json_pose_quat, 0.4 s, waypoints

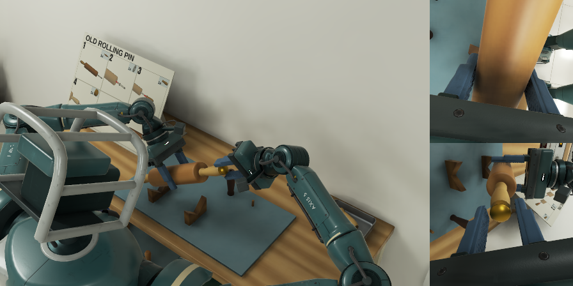R 439 -89 1127, 12 81 -57, -16 59 79, 33. L 463 59 1007, -9 -57 -82, -99 15 0, 54. Base. Camera -371 -533 1957, 67 39 -63, 50 -87 -1
{"right": {"position": [0.439, -0.089, 1.127], "rotation": [0.091, -0.042, 0.886, 0.452], "gripper": 0.033}, "left": {"position": [0.463, 0.059, 1.007], "rotation": [0.227, 0.620, -0.725, 0.196], "gripper": 0.054}, "base": [0.000, 0.000, 0.000]}

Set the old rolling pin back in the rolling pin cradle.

{"right": {"position": [0.439, -0.090, 1.126], "rotation": [0.274, -0.407, 0.788, 0.372], "gripper": 0.034}, "left": {"position": [0.463, 0.059, 1.010], "rotation": [0.222, 0.620, -0.727, 0.192], "gripper": 0.044}}
